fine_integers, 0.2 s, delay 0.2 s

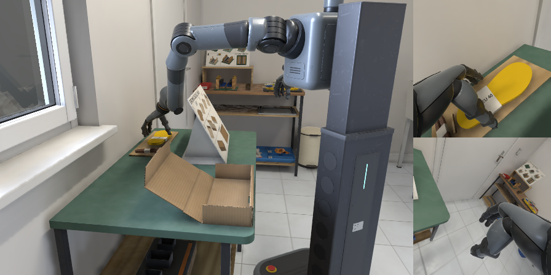R 501 -145 205, -1 0 -100, 100 0 -1, 60, tips 16 8 124, 27 85 125, 6 85 125, -16 85 121. L 602 487 59, 13 -19 -97, -67 -74 5, 96, tips 17 9 123, 29 -103 124, 6 -103 125, -18 -103 121. Base. Camera -872 864 489, 88 -37 -29, -39 -92 -1
50106,-14450,20514,-22193,-22150,76,6003,1639,841,12350,2704,8500,12459,560,8488,12488,-1605,8545,12052,60197,48735,5891,27973,-10775,2863,9556,1652,925,12285,2875,-10292,12419,560,-10270,12475,-1758,-10251,12105,0,0,0

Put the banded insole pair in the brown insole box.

50087,-14468,20520,-22195,-22151,78,6027,1649,798,12346,2683,8522,12459,560,8508,12491,-1589,8566,12053,60195,48626,3094,27997,-10762,2936,9562,1662,934,12282,2844,-10301,12416,560,-10258,12471,-1733,-10272,12100,-5,1,-4
